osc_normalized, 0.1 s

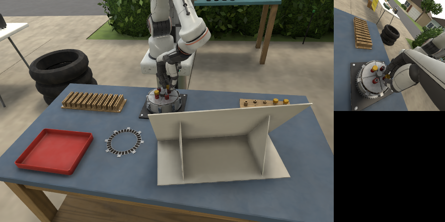R 506 131 103, 0 -1 -100, -67 -75 1, 10, tips 22 49 176, 34 82 177, 8 80 177, -14 61 79, -31 60 72. Base. Camera 1304 316 636, -75 -19 -64, -19 98 -7

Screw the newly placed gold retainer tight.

[0.005, 0.000, 0.005, -0.010, -0.013, -0.326, 1.00, 0.000, 0.000, 0.000, 0.000, 0.000, 0.000, 0.000, 0.000, 0.000, 0.000, 0.000, 0.000, 0.000, 0.000, 0.000, 0.000, 0.000, 0.000]
